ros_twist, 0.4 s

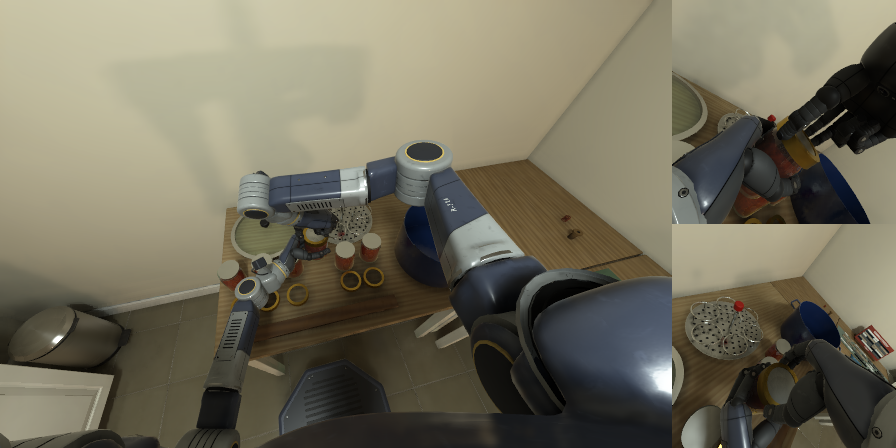R 473 -46 239, 0 1 -100, 27 -96 -1, 63, tips 18 6 124, 24 84 126, 6 85 125, -11 43 56, -22 42 51. L 470 -67 189, -2 -100 -5, -100 2 -3, 47, tips 15 -15 123, 22 -79 125, 4 -75 125, -13 -77 122, -28 -88 108. Base. Camera 108 -17 745, 60 -14 -79, -23 -97 0

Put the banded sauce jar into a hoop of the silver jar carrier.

right_twist: {linear: {x: 0.000, y: 0.000, z: 0.000}, angular: {x: 0.00, y: 0.00, z: 0.00}}
right_gripper: {position: 0.047}
right_thumb: {thumb_x: -0.011, thumb_y: -0.002, thumb_z: 0.001}
right_index: {index_x: 0.000, index_y: 0.000, index_z: 0.000}
right_middle: {middle_x: -0.002, middle_y: 0.003, middle_z: 0.000}
right_ring: {ring_x: 0.000, ring_y: 0.000, ring_z: 0.000}
right_little: {little_x: 0.000, little_y: 0.000, little_z: 0.000}
left_twist: {linear: {x: 0.000, y: 0.000, z: 0.000}, angular: {x: 0.00, y: 0.00, z: 0.00}}
left_gripper: {position: 0.060}
left_thumb: {thumb_x: -0.001, thumb_y: 0.032, thumb_z: 0.001}
left_index: {index_x: 0.000, index_y: -0.027, index_z: 0.000}
left_middle: {middle_x: 0.000, middle_y: -0.028, middle_z: 0.001}
left_ring: {ring_x: 0.000, ring_y: -0.024, ring_z: 0.001}
left_little: {little_x: 0.000, little_y: -0.021, little_z: -0.004}
cmd_vel: {linear: {x: 0.000, y: 0.000}, angular: {z: 0.000}}
